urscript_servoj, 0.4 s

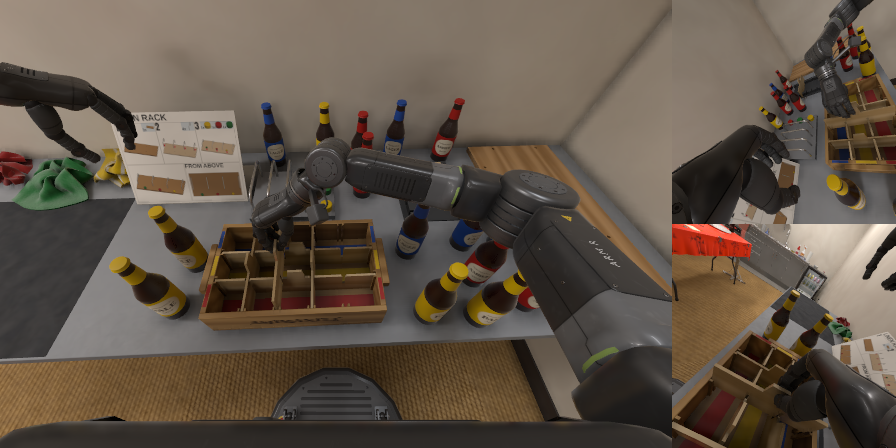R joints 74 13 -83 90 94 -57 -20, 375 128 947, -15 6 -99, -3 100 6, 0, tips 15 41 124, 21 54 126, 4 56 126, -12 49 122, -28 51 109. L joints 94 77 -72 91 118 -78 -39, 443 381 1144, 5 -7 -100, -57 82 -9, 40, tips 15 -19 125, 21 -74 125, 4 -74 126, -13 -75 122, -28 -76 110. Torso joints 331. Base. Head 0 52. Camera 75 3 1415, 61 0 -79, 0 -100 0
servoj([1.2977, 0.2260, -1.4477, 1.5668, 1.6487, -0.9868, -0.3450]) # right
rq_move(255) # right
set_thumb([0.015, 0.041, 0.124]) # right
set_index([0.021, 0.054, 0.126]) # right
set_middle([0.004, 0.056, 0.126]) # right
set_ring([-0.012, 0.049, 0.122]) # right
set_little([-0.028, 0.051, 0.109]) # right
servoj([1.6435, 1.3431, -1.2618, 1.5914, 2.0557, -1.3608, -0.6736]) # left
rq_move(149) # left
set_thumb([0.015, -0.019, 0.125]) # left
set_index([0.021, -0.074, 0.125]) # left
set_middle([0.004, -0.074, 0.126]) # left
set_ring([-0.013, -0.075, 0.122]) # left
set_little([-0.028, -0.076, 0.110]) # left
set_torso([0.331])
set_base([0.000, 0.000, 0.0000])
set_head([0.0005, 0.8996])

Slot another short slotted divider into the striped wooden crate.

servoj([1.2675, 0.2167, -1.4547, 1.5359, 1.6484, -0.9806, -0.3823]) # right
set_thumb([0.015, 0.054, 0.119]) # right
set_index([0.020, 0.046, 0.123]) # right
set_middle([0.005, 0.051, 0.124]) # right
rq_move(148) # left
set_thumb([0.015, -0.020, 0.125]) # left
set_base([0.000, 0.000, -0.0002])
set_head([-0.0015, 0.9002])
